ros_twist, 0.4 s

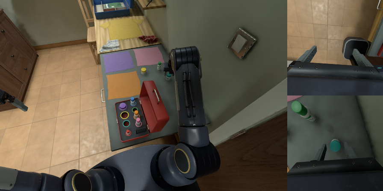R 651 -389 841, 24 -8 -97, -30 -95 0, 52. L 419 459 1073, 0 0 -100, 0 -100 0, 110. Base. Head -15 55. Camera 43 -18 1533, 55 -15 -82, -26 -97 0

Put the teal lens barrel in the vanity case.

right_twist: {linear: {x: 0.001, y: 0.000, z: -0.033}, angular: {x: 0.00, y: 0.00, z: 0.00}}
right_gripper: {position: 0.052}
left_twist: {linear: {x: 0.000, y: 0.000, z: 0.000}, angular: {x: 0.00, y: 0.00, z: 0.00}}
left_gripper: {position: 0.110}
cmd_vel: {linear: {x: 0.000, y: 0.000}, angular: {z: 0.000}}
head: {pan: 0.00, tilt: 0.00}
